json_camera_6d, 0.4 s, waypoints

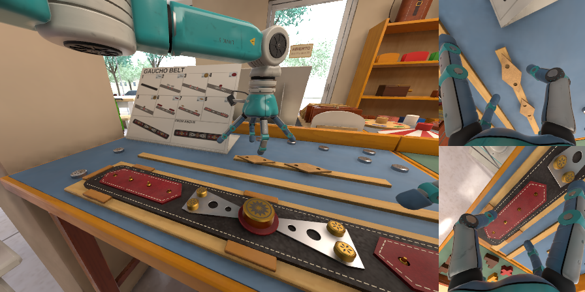R 272 76 113, 0 92 38, 36 -36 86, 68, tips 0 -41 123, 96 0 109, 0 41 123, -96 0 108. L 97 -6 389, 0 92 38, -5 -38 92, 67, tips 0 40 123, 96 0 109, 0 -40 123, -96 0 108. Base. Camera 1058, 0 -92 -38
{"right": {"position": [0.272, 0.076, 0.113], "rotation": [-0.933, -0.138, 0.331, 0.359, -0.358, 0.862], "gripper": 0.068, "thumb": [0.000, -0.041, 0.123], "index": [0.096, 0.000, 0.109], "middle": [0.000, 0.041, 0.123], "ring": [-0.096, 0.000, 0.108]}, "left": {"position": [0.097, -0.006, 0.389], "rotation": [-0.999, 0.017, -0.044, -0.047, -0.384, 0.922], "gripper": 0.067, "thumb": [0.000, 0.040, 0.123], "index": [0.096, 0.000, 0.109], "middle": [0.000, -0.040, 0.123], "ring": [-0.096, 0.000, 0.108]}, "base": [0.000, 0.000, 0.000]}

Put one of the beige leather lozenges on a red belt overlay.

{"right": {"position": [0.272, 0.076, 0.113], "rotation": [-0.933, -0.138, 0.331, 0.359, -0.358, 0.862], "gripper": 0.068, "thumb": [0.000, -0.041, 0.123], "index": [0.096, 0.000, 0.109], "middle": [0.000, 0.041, 0.123], "ring": [-0.097, 0.000, 0.108]}, "left": {"position": [0.097, 0.016, 0.394], "rotation": [-0.999, 0.017, -0.043, -0.046, -0.383, 0.922], "gripper": 0.056, "thumb": [0.000, 0.035, 0.123], "index": [0.096, 0.000, 0.109], "middle": [0.000, -0.035, 0.123], "ring": [-0.096, 0.000, 0.109]}, "base": [0.000, 0.000, 0.000]}
